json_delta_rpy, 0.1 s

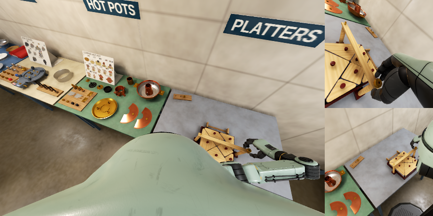R 242 -593 1001, 0 -1 -100, 98 19 0, 35, tips 19 29 148, 31 83 150, 8 83 150, -13 49 79. Base. Camera 99 -1 1775, 54 -1 -84, -1 -100 0

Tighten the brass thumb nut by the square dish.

{"arm": {"position": {"x": 0.7, "y": -0.1, "z": -0.1}, "rotation": {"roll": 0.1, "pitch": 0.0, "yaw": 4.7}}}
